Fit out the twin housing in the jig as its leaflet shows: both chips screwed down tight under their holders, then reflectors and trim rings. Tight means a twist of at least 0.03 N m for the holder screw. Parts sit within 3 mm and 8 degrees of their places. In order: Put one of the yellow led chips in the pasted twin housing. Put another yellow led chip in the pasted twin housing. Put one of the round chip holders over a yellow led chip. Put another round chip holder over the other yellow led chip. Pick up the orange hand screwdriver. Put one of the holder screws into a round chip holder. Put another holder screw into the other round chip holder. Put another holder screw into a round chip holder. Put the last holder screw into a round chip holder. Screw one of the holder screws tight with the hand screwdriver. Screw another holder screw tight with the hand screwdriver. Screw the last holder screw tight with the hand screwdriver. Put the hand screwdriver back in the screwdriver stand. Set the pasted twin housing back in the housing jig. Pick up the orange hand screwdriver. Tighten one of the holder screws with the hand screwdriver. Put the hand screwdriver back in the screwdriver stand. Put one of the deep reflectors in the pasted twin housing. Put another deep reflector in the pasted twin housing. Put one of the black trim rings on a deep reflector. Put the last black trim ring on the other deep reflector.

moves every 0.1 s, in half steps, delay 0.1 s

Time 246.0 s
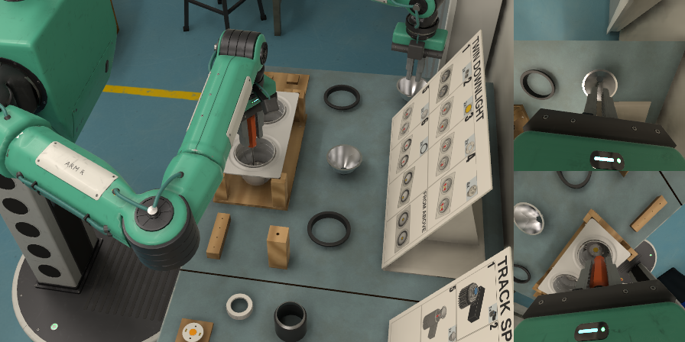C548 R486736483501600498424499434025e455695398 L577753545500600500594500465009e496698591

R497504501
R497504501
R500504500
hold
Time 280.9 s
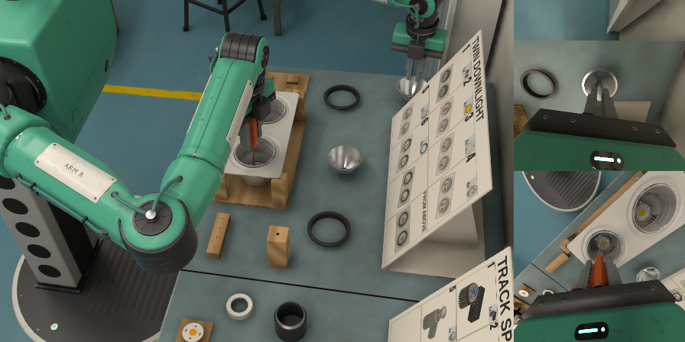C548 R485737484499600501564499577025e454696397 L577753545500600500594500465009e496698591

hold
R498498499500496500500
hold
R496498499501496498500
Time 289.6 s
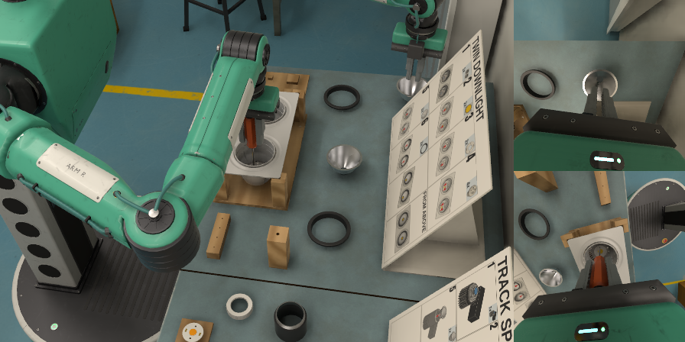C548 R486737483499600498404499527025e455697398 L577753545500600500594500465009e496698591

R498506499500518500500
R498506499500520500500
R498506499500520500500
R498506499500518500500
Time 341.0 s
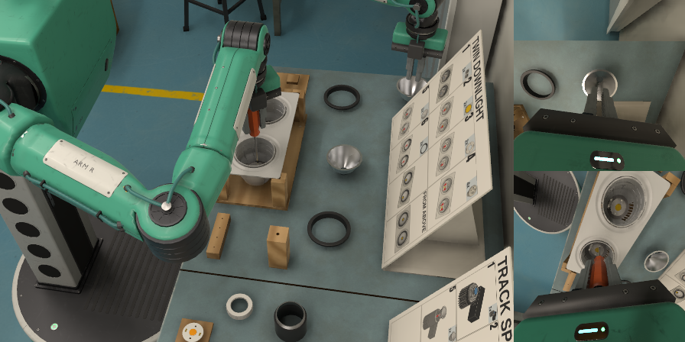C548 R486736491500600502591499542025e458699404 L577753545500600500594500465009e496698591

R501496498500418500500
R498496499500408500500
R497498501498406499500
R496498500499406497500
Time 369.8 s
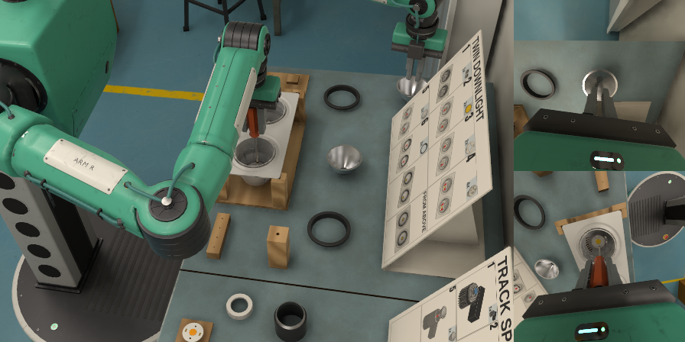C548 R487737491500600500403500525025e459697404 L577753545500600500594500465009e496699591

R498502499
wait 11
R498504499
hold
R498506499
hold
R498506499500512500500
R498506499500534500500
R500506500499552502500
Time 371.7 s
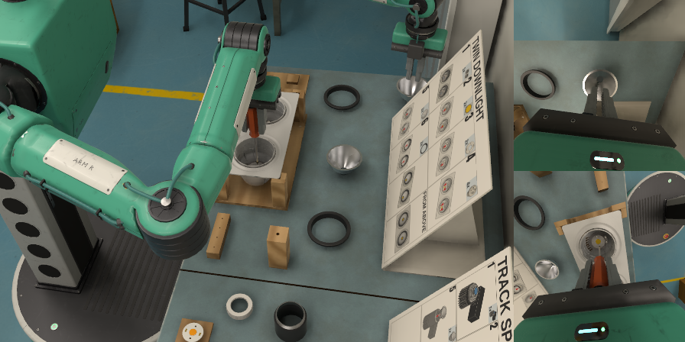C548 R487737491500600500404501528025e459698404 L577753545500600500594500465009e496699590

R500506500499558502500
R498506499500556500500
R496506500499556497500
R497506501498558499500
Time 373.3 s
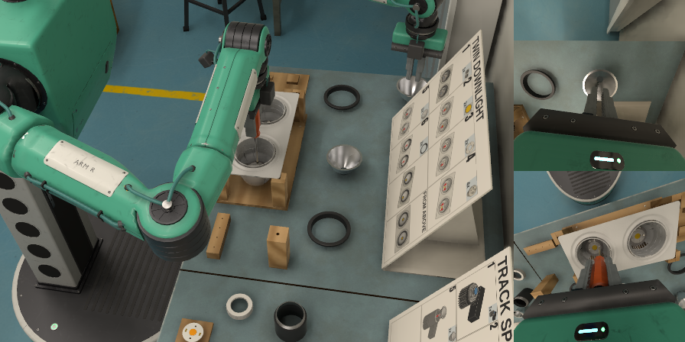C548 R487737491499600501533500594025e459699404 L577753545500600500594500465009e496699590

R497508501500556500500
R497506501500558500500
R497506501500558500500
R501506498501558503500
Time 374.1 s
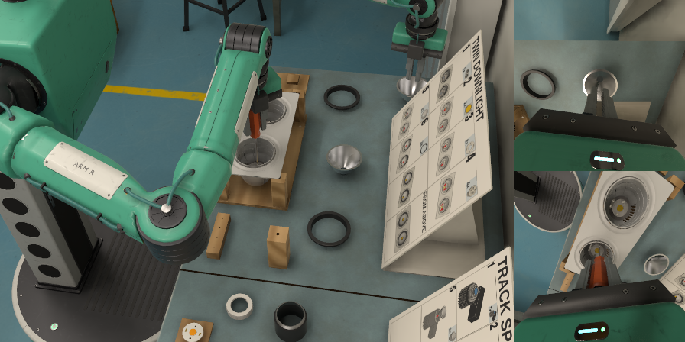C548 R487737491499600502590500543025e458700403 L577753545500600500594500465009e496699590

R498496499500492500500
R496496500501492498500
R496494500
hold
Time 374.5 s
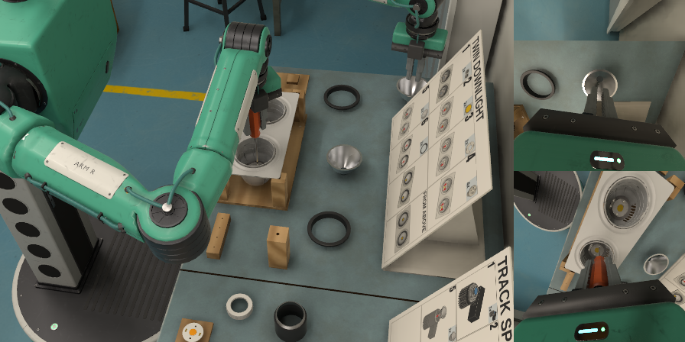C548 R487736491500600502589500546025e458700404 L577753545500600500594500465009e496699591

R498494499
R498494499
hold
hold
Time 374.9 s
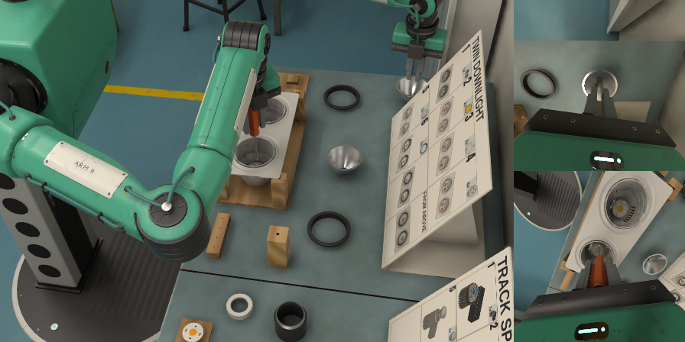C548 R486735491500600502589499546025e458699404 L578753545500600500594500465009e496699591

hold
Re500542511
hold
hold
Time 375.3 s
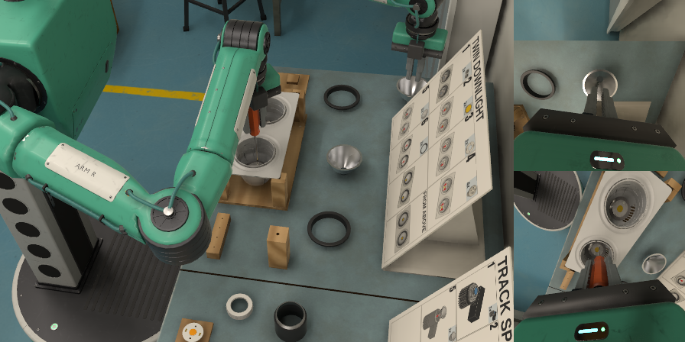C548 R486735491500600502589499546025e458702404 L577753545500600500594500465009e496699591

R498498499500500500500
hold
hold
Re501490498
hold
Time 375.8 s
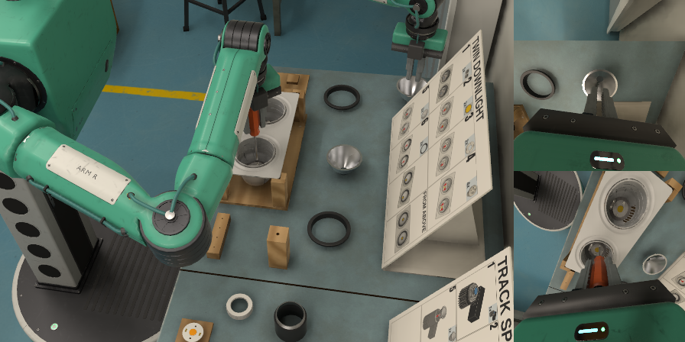C548 R487735491500600502589499546025e458704405 L577753545500600500594500465009e496699591

R497498501500474500500e500458494
R497498501500440500500e501442492
R497496501498420499500 Le501502487
R498498499500412500500
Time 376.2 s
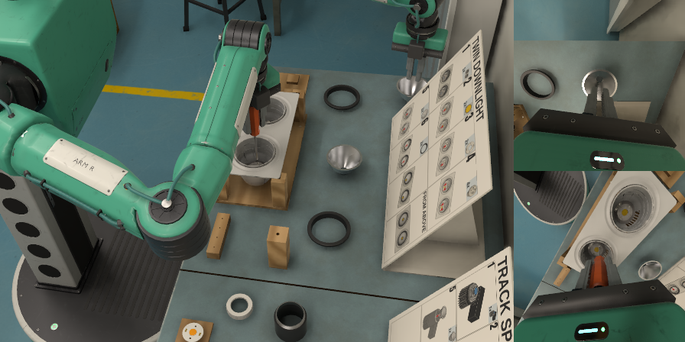C548 R487735491499600501578499563025e458696403 L578753545500600500594500465009e496699591

R498496499501412498500
R494502498501414498500
R497498501498412499500
R497498501498412499500
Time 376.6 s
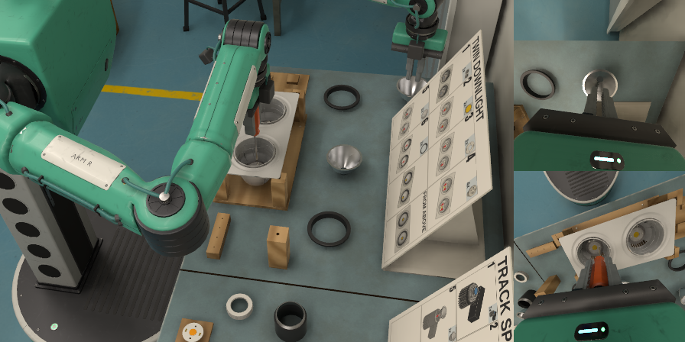C548 R486735491499600501524499597025e458694403 L577753545500600500594500465009e496699590

R498498499500412500500
R498498499500412500500
R499498497500414500500
R498498499500414500500
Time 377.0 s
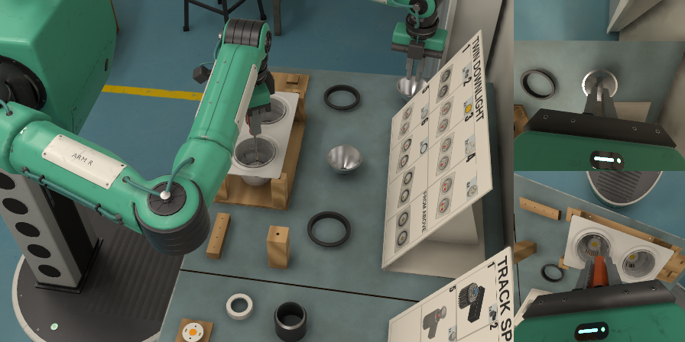C548 R486735491499600500461500592025e459694404 L577753545500600500594500465009e496699590

R498498499500412500500
R496498499501412498500
R496498499501412498500
R500498500500414500500
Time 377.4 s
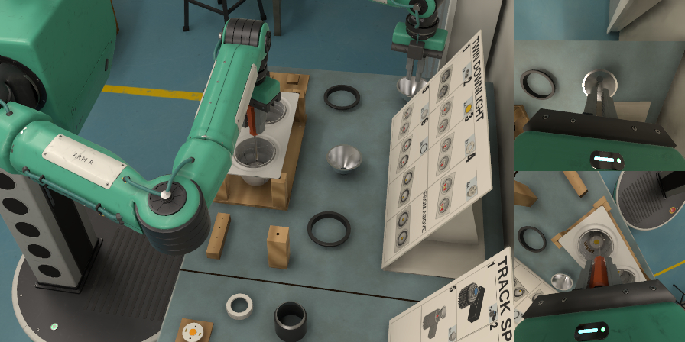C548 R487735491500600499414500551025e459694404 L578753545500600500594500465009e496699590

R499498502498414499500
R499498502498414499500
R498498499500412500500
R498498499500414500500
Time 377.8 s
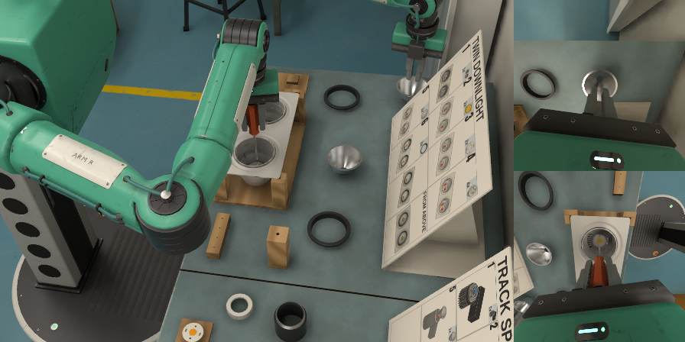C548 R487735491501600499401501489025e459694404 L578753545500600500594500465009e496699590

R498498499500438500500
R498498499500472500500
hold
hold
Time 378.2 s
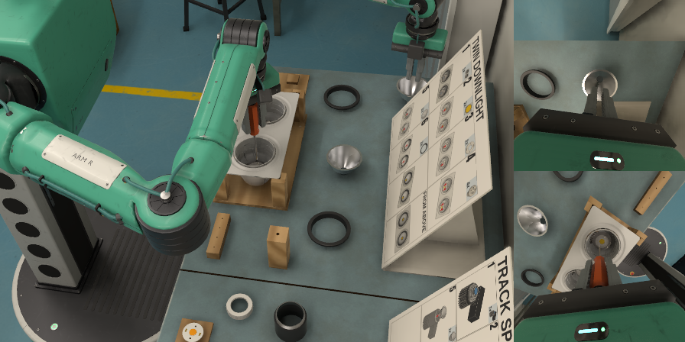C548 R487735491501600499415501448025e459694404 L577753545500600500594500465009e496699590

hold
R498500499
R498502499
R498502499
R498502499
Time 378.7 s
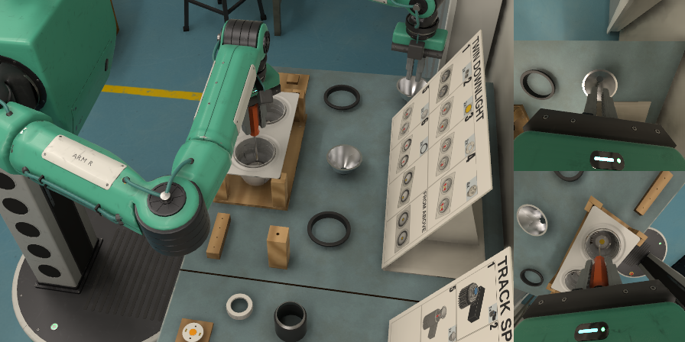C548 R487736491501600499415501448025e459694404 L577753545500600500594500465009e496699590

R498504499
R497504501
R497502501
R498502499
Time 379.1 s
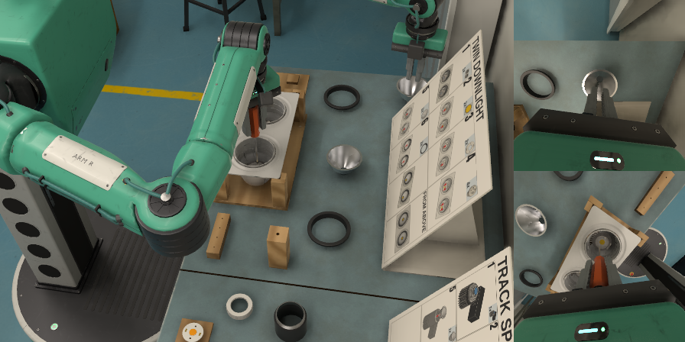C548 R487737491501600499415501448025e459695404 L577753545500600500594500465009e496699590

R500504500
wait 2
R498502499
hold
R498504499
hold
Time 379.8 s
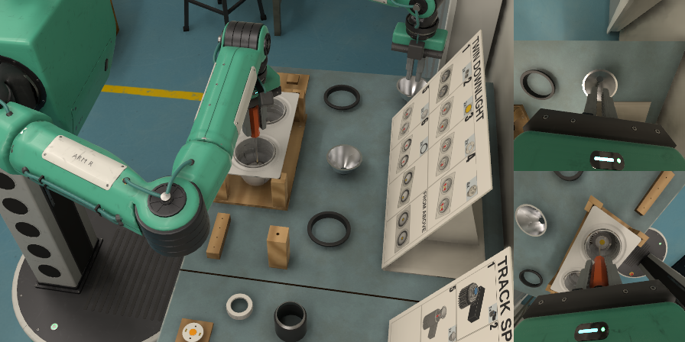C548 R487737491501600499415500448025e459695404 L577753545500600500594500465009e496699590

R498506499
R498506499500506500500
R498506499500526500500
R497506501500546500500
R497506501500554500500
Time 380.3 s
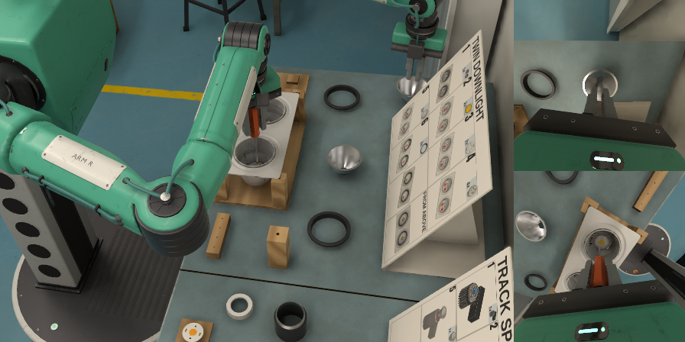C548 R487737491501600499409500459025e459695404 L577753545500600500594500465009e496699590

R497506501500556500500
R497506501500556500500
R496506500501556498500
R497506497503554499500
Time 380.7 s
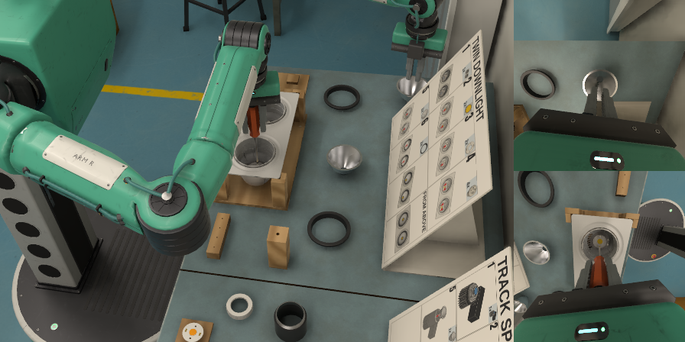C548 R487737491500600498400500498025e459695404 L577753545500600500594500465009e496699590

R499506497502556501500
R497506501500556500500
R498506499500556500500
R497506501500554500500
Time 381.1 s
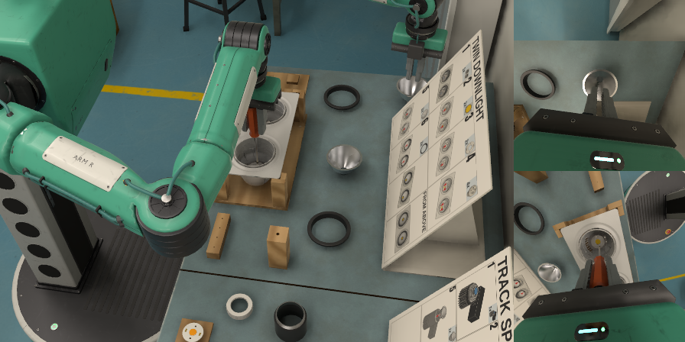C548 R487737491500600499407501537025e459696404 L577753545500600500594500465009e496699590

R497506501500556500500
R498506499500556500500
R499506497502556501500
R498508499500556500500
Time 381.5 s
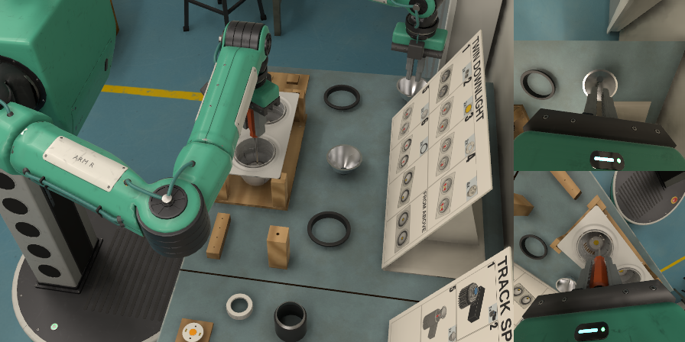C548 R487737491499600499429500570025e459697404 L577753545500600500594500465009e496699590

R498506499500556500500
R498506499500554500500
R498508499500556500500
R498508499500554500500
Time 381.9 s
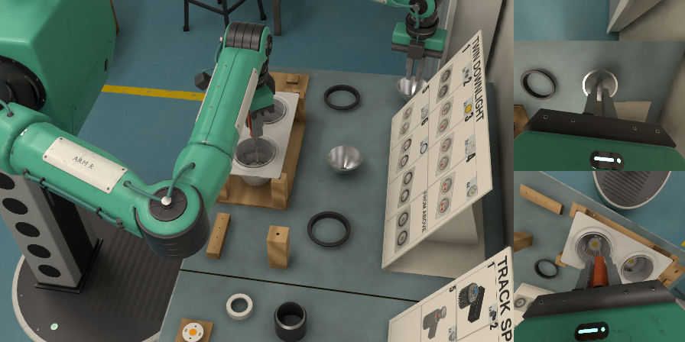C548 R487737491499600500462500592025e459697404 L577753545500600500594500465009e496699590

R498506499500556500500
R498506499500556500500
R498506499500556500500
R498506499500556500500
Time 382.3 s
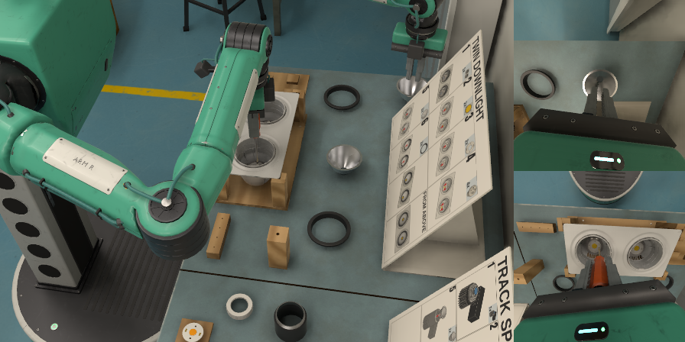C548 R487737491499600501501499600025e458698404 L577753545500600500594500465009e496699590

R498506499500554500500
R498506499500554500500
R498506499500556500500
R498506499500556500500
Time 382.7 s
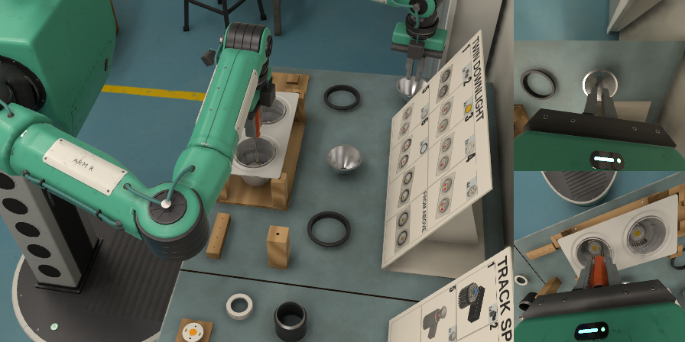C548 R487737491499600501540499592025e458698404 L577753545500600500594500465009e496699590

R498506499500556500500
R498506499500556500500
R498506499500556500500
R498508499500556500500
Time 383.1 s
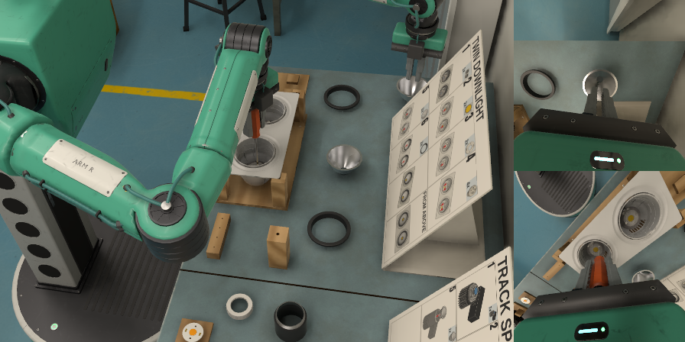C548 R487737491499600502573499568025e458699403 L577753545500600500594500465009e496699590

R496504499500548500500
R496498499
R496496499500502500500
R496496500498492499500
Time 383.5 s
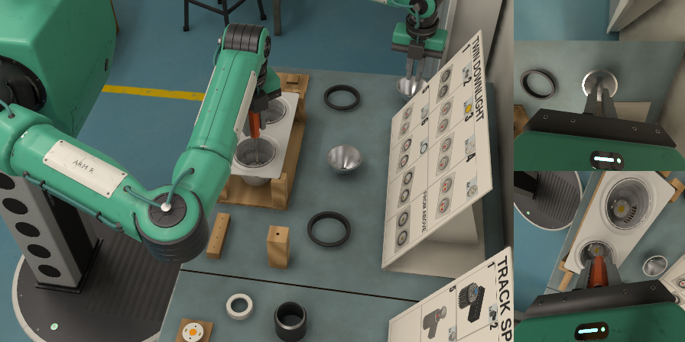C548 R487737491500600502588499548025e458699403 L578753545500600500594500465009e496699590

R495496502498492499500
R497496501500494500500
R498494499
R499494497
